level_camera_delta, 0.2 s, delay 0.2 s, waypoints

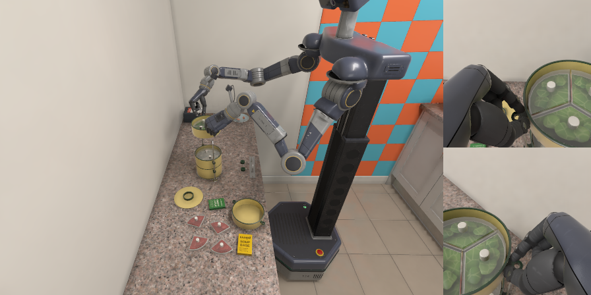R -125 562 1061, 18 88 -43, -92 -1 -39, 0, tips 16 36 124, 16 56 125, 7 45 63, -10 42 56, -22 42 51. L -61 561 912, -18 88 43, 92 0 39, 0, tips 16 -37 124, 17 -57 125, 6 -45 63, -10 -43 56, -22 -42 51. Base. Camera 872, -2 58 81, 100 3 0

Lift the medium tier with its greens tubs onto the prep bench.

R530490550500516500500t500516495i503484493m500500500r500499500l500500500 L510490540500515500500t500485495i501515494m500500500r500500500l501500500 B500500500
